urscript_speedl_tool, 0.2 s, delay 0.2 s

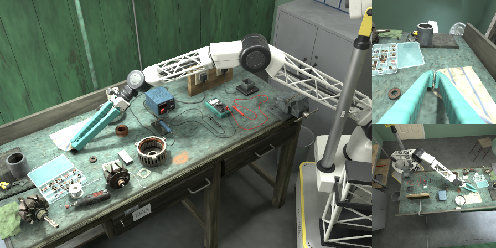R -539 1165 1284, -74 60 -31, -39 0 92, 2. Camera 1199, -2 64 77, 100 3 0

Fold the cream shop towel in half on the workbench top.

speedl(in_tool([0.037, 0.128, -0.015, -0.09, 0.07, 0.05]), a=5)
rq_move(255)
